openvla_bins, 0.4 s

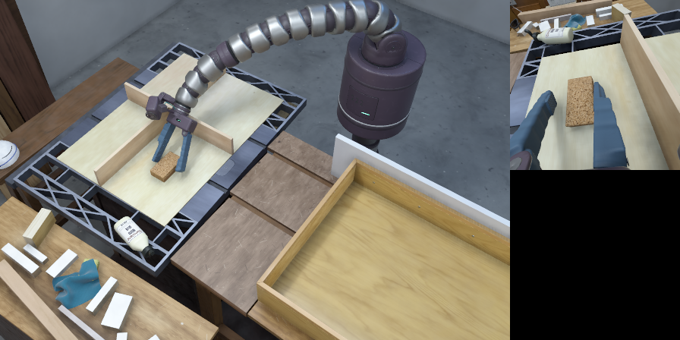R -344 -38 1902, -44 89 8, -82 -44 36, 88. Camera 1502, 0 -63 -78

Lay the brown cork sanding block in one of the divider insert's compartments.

136 84 94 128 127 128 212
